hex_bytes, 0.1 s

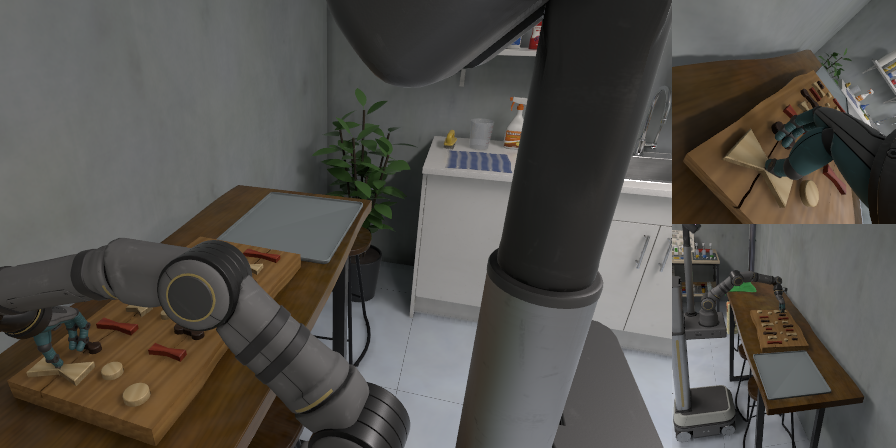R -448 521 580, 0 100 0, 21 0 98, 28, tips 12 19 104, 20 59 105, 5 59 105. Base. Camera 580, 0 43 90, 100 -1 0

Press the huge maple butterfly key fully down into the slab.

8008007B1800800800A278057DF7FF800826800800826800800800800
